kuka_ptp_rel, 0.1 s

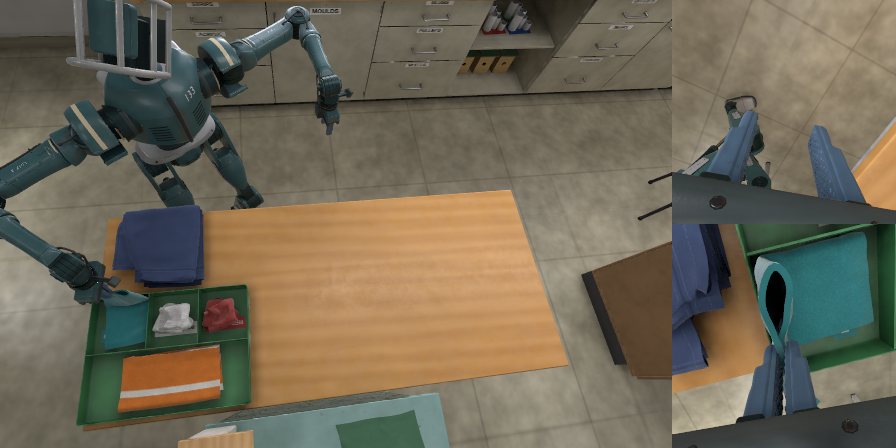R joints 71 91 -76 111 -96 81 144, 371 -468 154, 9 -6 -99, 83 -55 11, 5. L joints 97 100 -97 121 -91 90 -88, 307 447 175, 1 0 -100, 94 -34 1, 44. Torso joints 412. Base. Camera 940 -160 1323, -25 30 -92, 64 76 8

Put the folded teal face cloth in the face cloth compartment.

R: PTP_REL {A1 -0.11, A2 -1.19, A3 0.03, A4 -2.27, A5 0.49, A6 0.46, A7 -1.24}
R: GRIP(0.1)
